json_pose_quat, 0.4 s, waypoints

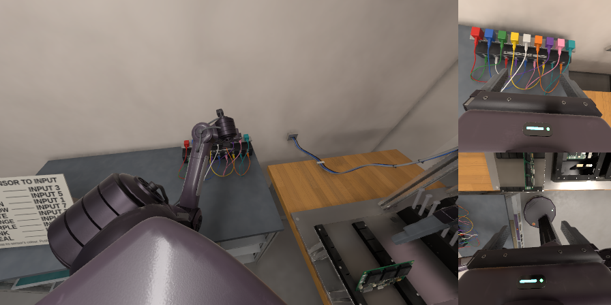R 293 -132 1300, 0 0 -100, -56 -83 0, 110. L 505 436 1060, 42 44 -79, 77 -63 6, 110. Base. Head 42 45. Camera 114 55 1535, 52 47 -71, 67 -74 0
{"right": {"position": [0.293, -0.132, 1.300], "rotation": [0.000, 0.956, -0.292, 0.001], "gripper": 0.110}, "left": {"position": [0.505, 0.436, 1.060], "rotation": [0.112, -0.851, -0.416, -0.302], "gripper": 0.110}, "base": [0.000, 0.000, 0.000], "head": [0.734, 0.787]}

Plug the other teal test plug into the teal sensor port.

{"right": {"position": [0.294, -0.132, 1.300]}, "left": {"position": [0.486, 0.436, 1.065], "rotation": [0.115, -0.846, -0.419, -0.309]}}
